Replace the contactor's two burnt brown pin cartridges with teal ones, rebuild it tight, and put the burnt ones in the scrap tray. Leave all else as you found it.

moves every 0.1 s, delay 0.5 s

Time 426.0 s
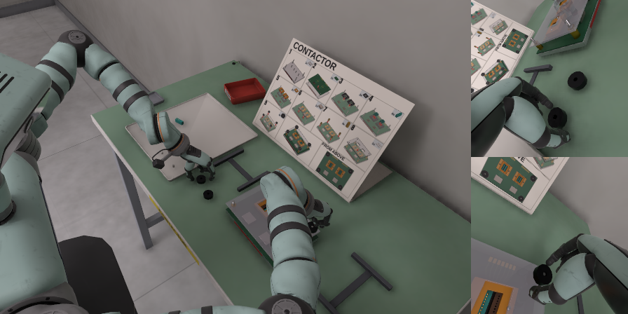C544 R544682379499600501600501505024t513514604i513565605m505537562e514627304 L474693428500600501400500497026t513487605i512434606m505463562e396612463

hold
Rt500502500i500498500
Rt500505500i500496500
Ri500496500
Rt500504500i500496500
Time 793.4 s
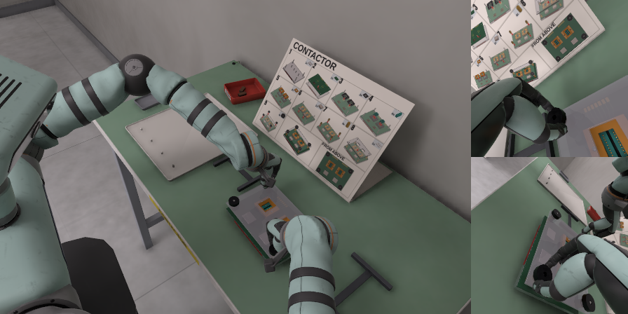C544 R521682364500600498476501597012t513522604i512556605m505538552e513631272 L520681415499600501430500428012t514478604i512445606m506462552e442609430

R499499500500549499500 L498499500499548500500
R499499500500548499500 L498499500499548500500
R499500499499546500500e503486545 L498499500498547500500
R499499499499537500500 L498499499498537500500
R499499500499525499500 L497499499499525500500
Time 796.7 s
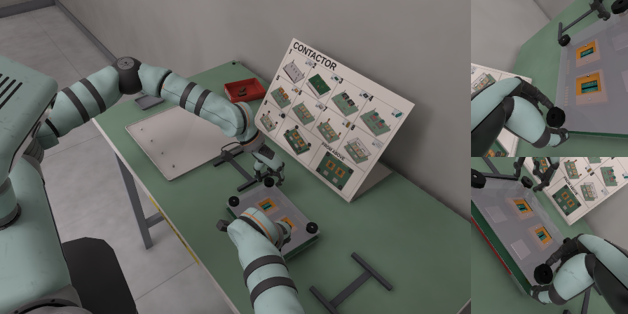C544 R520682363499600498555502584023t513515604i512564606m505536562e513625271 L520682415500600501401500515023t513485604i513436605m505463562e431618446

R498498501501452501500 L499497500501457500500e522494463
R497498501501453501500 L498497500501457501500e522498460
R497498502500463500500 L498498500501457501500e522507460
R498497502500475500500 L499498499501459501500e520513461
R498497500499487500500 L498498498500467501500
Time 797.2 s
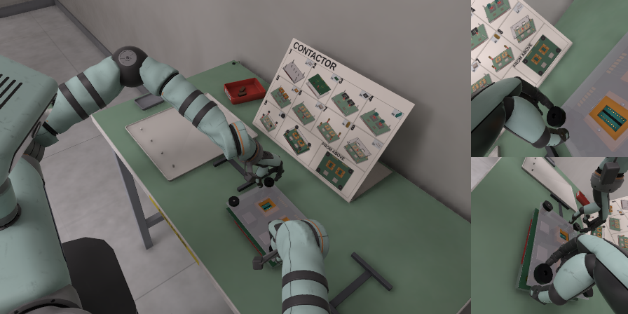C544 R521682363500600499476501597023t513515604i512564606m505536562e512628270 L520682415500600500417499445023t513485604i513436605m505463562e437608436

R498498500499496500500 L497499498500477501500
L497498499500488500500
hold
L498499500
hold
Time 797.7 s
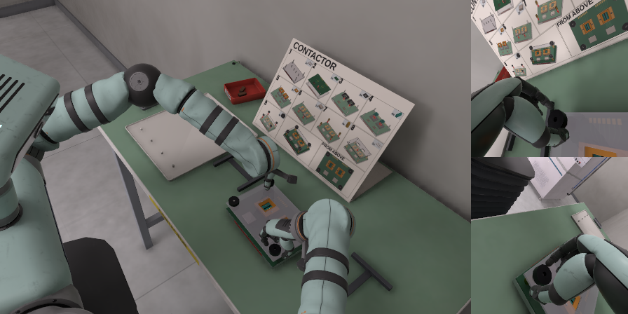C544 R521682364500600500419500559023t513515604i512564606m505536562e515635284 L520681416500600499485499401023t513485604i513436605m505463562e449609413

Rt500502501i500496500 Lt500498500i500503500
Rt500505501i500494500 Lt500496500i500505500
Rt500505500i500494500 Lt500496500i500505500
Rt500506500i500494500 Lt500496500i500505500
Rt500505500i500494500 Lt500497500i500505500
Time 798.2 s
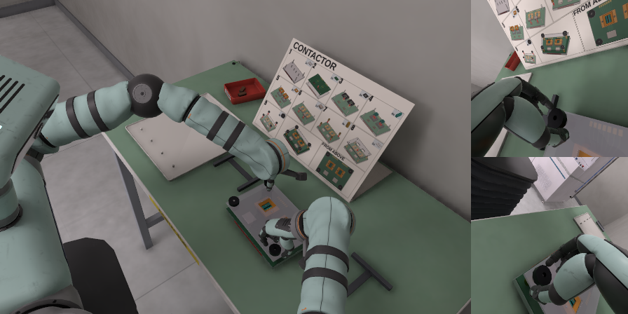C544 R521681364500600500419500559023t513515604i512564606m505536562e515635285 L520681416500600499496499400023t513485604i513436605m505463562e450610411

Rt500505500i501494500 Lt500497500i500505500
Rt500503499i501496499 Lt500499500i500503499
Rt500508497i501491497m500500498 Lt501494499i501507498m500500499
Rt501513496i502486495m500500497 Lt501488497i501512496m500500497
Rt501514496 Lt501487497i501513496
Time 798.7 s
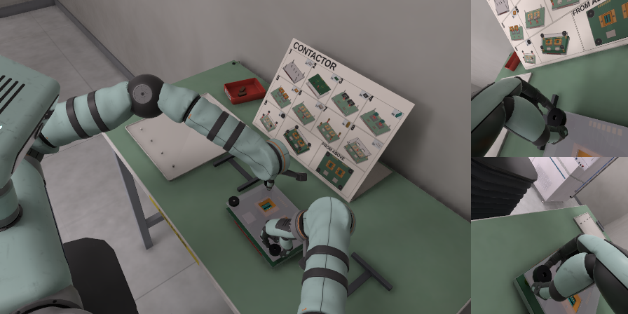C544 R521681364500600500419500559014t513520605i512557606m505536562e515635285 L520681415499600499496499400016t513481604i513442606m505463562e450611411

R499498500500502500500i502486496m500500497 L498498500500502500500t501487497m500500497
R499498500500510500500m500500497 L498498500500510500500i502513496m500500497
R498498499500520500500 L498498500500520500500
R499498499500531499500m500500497 L498498500500530500500m500500497
R499498500500539499500 L498498500500538500500
R499498500500542500500 L498498500500542500500
R499498499500542500500m500500498e494481483 L498498500499543499500t499488497m500500498
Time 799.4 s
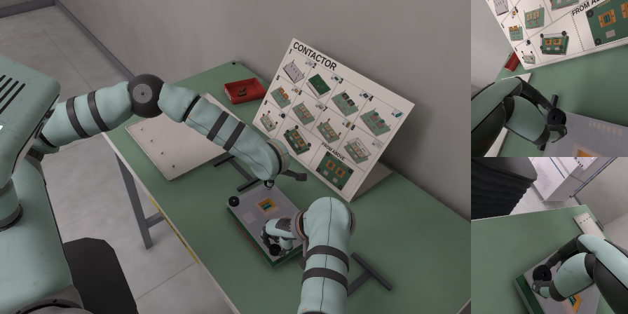C544 R521681364500600500420500560011t513522604i513555605m506537559e515635284 L520681415499600499494499400013t513479604i512444605m505463559e450610411

R499498499500543500500 L498498499499543499500
R499498499501543500500 L498499499499543500500
R498499499501542500500m500501499 L499499500499542500500t498489497m500499498
R499499499500542500500 L499498500499542500500
R499498499500543499500 L498498500499543500500
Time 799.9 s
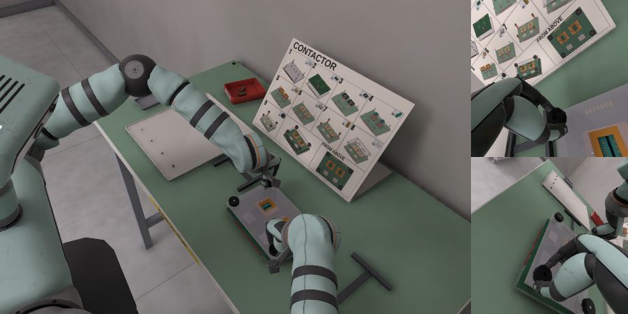C544 R521681364500600499468501595011t512522604i513555605m506537555e513631272 L520681415499600501439500421012t514478604i513444605m505463555e443607426

R499498499500543499500 L498498500499543499500
R499498499500543499500 L499498500499542499500
R499498499499543499500 L499499500499542500500
R499498500499543500500 L499499500499543500500
R499498499499541500500e501485543 L499499499499542500500
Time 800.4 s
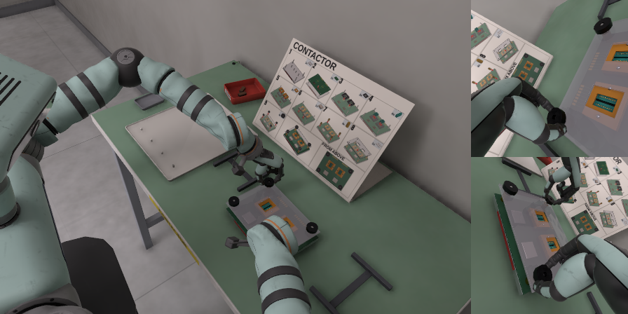C544 R521682364498600500554501584011t512523604i512556605m506538553e512622272 L520681415499600501400499499012t513478604i512444605m505462552e432616445

R499498499499533499500 L498499499499533500500
R499498499499523499500 L498499499499522500500
R499498499499512500500 L498498499500512500500
hold
hold
